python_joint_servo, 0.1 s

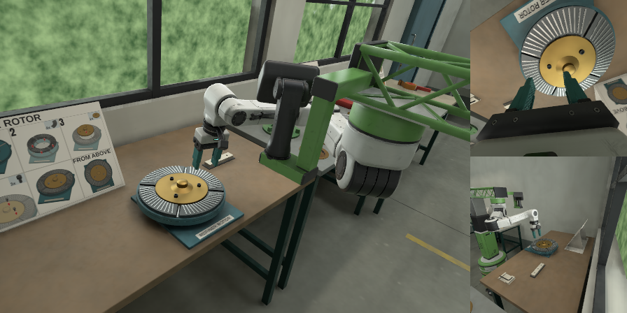R joints 52 85 -85 130 80 -95 91, 790 26 168, 15 0 -99, 25 97 4, 57. Torso joints 410. Base. Camera 169 664 700, 54 -68 -49, -73 -67 13
arm.servo_j([0.914, 1.477, -1.487, 2.266, 1.404, -1.656, 1.593])
arm.gripper.move(0.057)
torso.move(0.410)
base.move(0.000, 0.000, 0.000)

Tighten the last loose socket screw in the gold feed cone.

arm.servo_j([0.953, 1.482, -1.475, 2.361, 1.340, -1.650, 1.641])
arm.gripper.move(0.094)
